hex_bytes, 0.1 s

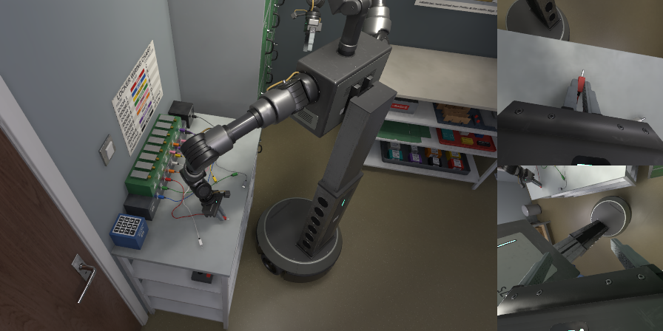R 309 869 1414, -8 83 -55, 3 55 83, 110. L -57 1321 787, 41 91 -10, -25 0 -97, 11. Base. Camera 1348, 3 77 63, 100 -5 0

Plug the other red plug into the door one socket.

8008008008008008000007DA7F67418947FE6BCFFF800800800
